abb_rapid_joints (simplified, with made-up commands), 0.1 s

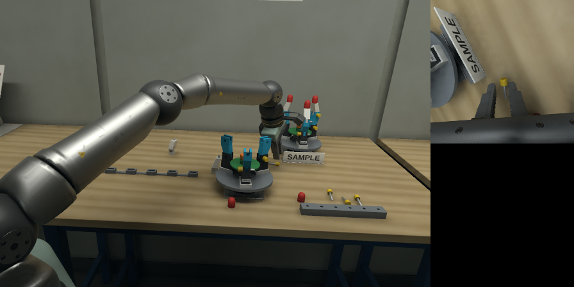R joints -18 67 -40 40 40 62 62, 827 74 53, 34 1 -94, -88 -35 -32, 19. Torso joints 461. Base. Camera 19 -498 465, 63 68 -37, 74 -67 3
MoveAbsJ [-18.3,66.6,-40.1,40.0,39.8,61.7,62.0], v10, fine, tool0;
g_MoveTo 18.6;
Set_torso [461.4];
Set_base [0.0,0.0,0.0];

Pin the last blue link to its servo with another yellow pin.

MoveAbsJ [-18.5,66.7,-39.9,40.7,39.9,60.9,61.8], v50, fine, tool0;
